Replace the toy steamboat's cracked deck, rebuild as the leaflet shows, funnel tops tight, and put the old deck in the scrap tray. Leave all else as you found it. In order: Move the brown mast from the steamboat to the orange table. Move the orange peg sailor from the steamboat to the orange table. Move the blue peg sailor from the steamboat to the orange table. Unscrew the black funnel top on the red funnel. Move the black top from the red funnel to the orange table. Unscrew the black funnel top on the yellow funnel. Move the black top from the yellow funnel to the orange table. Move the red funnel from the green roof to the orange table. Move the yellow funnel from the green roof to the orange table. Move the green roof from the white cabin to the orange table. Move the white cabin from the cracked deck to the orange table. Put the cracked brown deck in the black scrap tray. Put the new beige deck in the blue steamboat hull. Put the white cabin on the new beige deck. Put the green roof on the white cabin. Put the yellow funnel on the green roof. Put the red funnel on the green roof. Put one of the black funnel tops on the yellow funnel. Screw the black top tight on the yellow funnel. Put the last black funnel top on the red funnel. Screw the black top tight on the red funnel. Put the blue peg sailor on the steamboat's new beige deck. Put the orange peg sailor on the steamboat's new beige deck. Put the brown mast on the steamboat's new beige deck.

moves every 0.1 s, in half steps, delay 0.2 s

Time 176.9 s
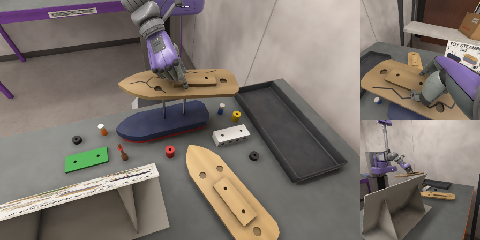C552 R507587354548588503505501400022t515517622i514576623m507532571r492528565l483531556e477546405

R558504503500524500500
R558504503500524500500
R559504501500526500500
R558506503500526500500
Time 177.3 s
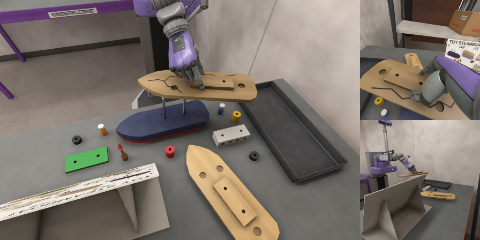C552 R519589354548588495488500401022t516517622i515576623m507532570r492528565l483531556e491547409

R558506503500526500500
R558508503500524500500t504529491
R558508503500524498500
R558508503500526498500
